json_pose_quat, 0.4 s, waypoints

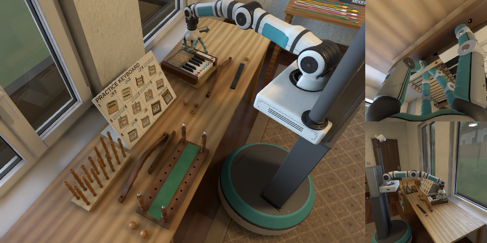R 787 -89 80, -3 -1 -100, -14 99 0, 6, tips 0 -11 145, 90 -29 145, 6 9 146, -6 9 145, -89 -29 145. Base. Camera -118 919 1017, 44 -45 -77, -71 -70 0
{"arm": {"position": [0.787, -0.089, 0.080], "rotation": [0.017, 0.070, -0.997, 0.003], "gripper": 0.006, "thumb": [0.000, -0.011, 0.145], "index": [0.090, -0.029, 0.145], "middle": [0.006, 0.009, 0.146], "ring": [-0.006, 0.009, 0.145], "little": [-0.089, -0.029, 0.145]}, "base": [0.000, 0.000, 0.000]}

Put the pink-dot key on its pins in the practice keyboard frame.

{"arm": {"position": [0.786, -0.089, 0.078], "gripper": 0.004, "thumb": [0.000, 0.008, 0.132], "middle": [-0.002, -0.008, 0.134], "ring": [0.002, -0.006, 0.134]}}
